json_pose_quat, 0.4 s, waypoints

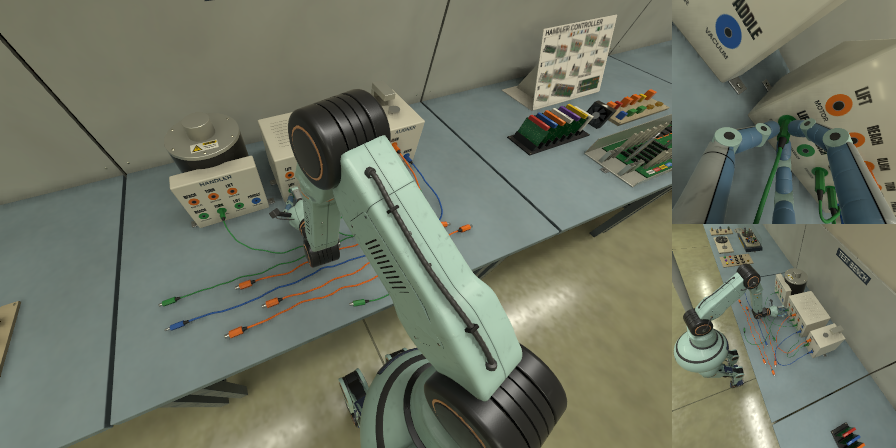R 586 100 52, 97 1 -24, 12 -87 48, 14, tips 0 -15 146, 13 7 146, -14 8 147. Base. Head -22 55. Camera 39 183 670, 53 -21 -82, -38 -93 0
{"arm": {"position": [0.586, 0.100, 0.052], "rotation": [0.157, 0.761, 0.205, 0.595], "gripper": 0.014, "thumb": [0.000, -0.015, 0.146], "index": [0.013, 0.007, 0.146], "middle": [-0.014, 0.008, 0.147]}, "base": [0.000, 0.000, 0.000], "head": [-0.385, 0.961]}

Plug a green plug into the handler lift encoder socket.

{"arm": {"position": [0.572, 0.100, 0.051], "gripper": 0.028, "thumb": [0.000, -0.022, 0.146], "index": [0.019, 0.011, 0.146], "middle": [-0.020, 0.011, 0.146]}}
